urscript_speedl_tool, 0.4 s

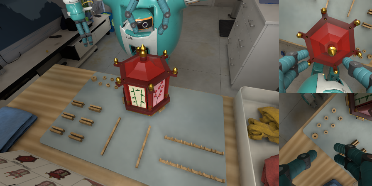R -252 293 586, 1 100 -3, 50 -3 -86, 30, tips 0 -24 145, 12 23 146, -12 23 147. L 14 199 454, 0 100 0, -100 0 8, 61, tips 0 40 145, 12 -38 147, -12 -39 147. Base. Camera 1340, -5 74 67, 100 7 0

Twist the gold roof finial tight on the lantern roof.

speedl(in_tool([0.000, 0.000, 0.000, 0.00, 0.00, 0.00]), a=5) # right
rq_move(195) # right
set_thumb([0.000, 0.000, 0.000]) # right
set_index([0.000, 0.000, 0.000]) # right
set_middle([0.000, 0.000, 0.000]) # right
speedl(in_tool([0.077, -0.132, -0.001, 0.00, 0.00, -0.70]), a=5) # left
rq_move(130) # left
set_thumb([0.000, 0.000, 0.000]) # left
set_index([0.000, 0.000, 0.000]) # left
set_middle([0.000, 0.000, 0.000]) # left
set_base([0.000, 0.000, 0.000])
